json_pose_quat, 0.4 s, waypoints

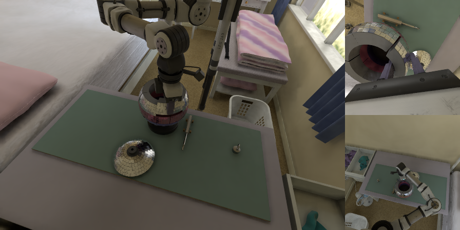R 697 12 200, 0 1 -100, 88 48 0, 40. Base. Camera 1069 97 604, -64 -12 -76, -26 96 7
{"arm": {"position": [0.697, 0.012, 0.200], "rotation": [0.002, -0.509, -0.861, -0.002], "gripper": 0.040}, "base": [0.000, 0.000, 0.000]}

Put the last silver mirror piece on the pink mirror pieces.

{"arm": {"position": [0.697, 0.012, 0.197], "gripper": 0.037}}
